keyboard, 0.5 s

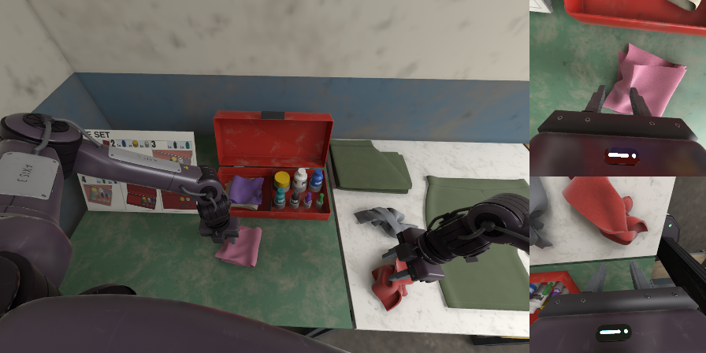R 330 625 190, -25 97 1, -3 0 -100, 44. L -130 721 304, 1 100 0, 100 -1 -4, 45. Base. Head 17 52. Camera 758, 0 79 62, 100 0 0

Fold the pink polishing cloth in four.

L> d13 r17 w2 z3
